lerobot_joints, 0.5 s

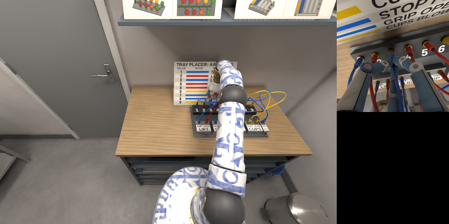R joints 15 64 6 42 -7 84 124, 645 -139 96, -15 1 -99, -69 -72 10, 5, tips 0 -9 146, 12 2 148, -7 8 147. Torso joints 597. Base. Head 0 50. Camera 17 151 737, 64 0 -77, 0 -100 0
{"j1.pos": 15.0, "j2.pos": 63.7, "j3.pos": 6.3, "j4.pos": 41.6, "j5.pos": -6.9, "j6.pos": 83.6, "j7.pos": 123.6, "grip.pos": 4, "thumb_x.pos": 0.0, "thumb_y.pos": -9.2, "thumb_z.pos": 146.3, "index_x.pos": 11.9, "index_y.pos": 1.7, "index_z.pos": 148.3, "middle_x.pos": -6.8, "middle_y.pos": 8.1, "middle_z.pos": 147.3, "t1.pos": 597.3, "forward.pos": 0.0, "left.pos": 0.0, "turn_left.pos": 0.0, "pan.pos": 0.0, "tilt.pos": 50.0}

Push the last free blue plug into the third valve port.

{"j1.pos": 14.8, "j2.pos": 64.9, "j3.pos": 6.2, "j4.pos": 40.0, "j5.pos": -6.9, "j6.pos": 84.0, "j7.pos": 123.6, "grip.pos": 0, "thumb_x.pos": 0.0, "thumb_y.pos": -12.2, "thumb_z.pos": 146.2, "index_x.pos": 5.5, "index_y.pos": 5.1, "index_z.pos": 145.7, "middle_x.pos": -7.0, "middle_y.pos": 2.4, "middle_z.pos": 145.9, "t1.pos": 597.2, "forward.pos": 0.0, "left.pos": 0.0, "turn_left.pos": 0.0, "pan.pos": 0.0, "tilt.pos": 50.0}
